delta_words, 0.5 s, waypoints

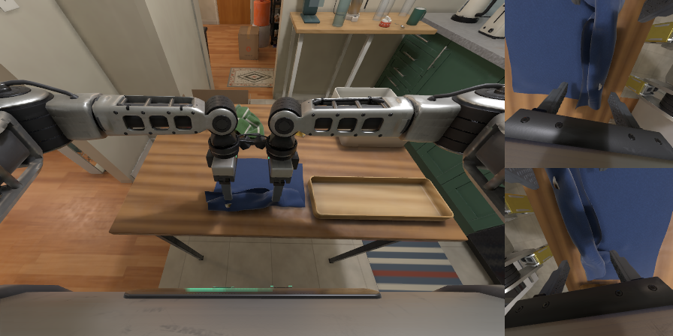R 63 415 239, 0 99 -16, 1 16 99, 75. L -63 413 242, -1 99 -16, -2 -16 -99, 76. Base. Head 0 54. Camera 1338, 0 81 58, 100 0 0

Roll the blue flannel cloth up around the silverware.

R down 2 near 3 tipaway 9 L down 3 near 4 tipaway 9 tipright 1 close 1
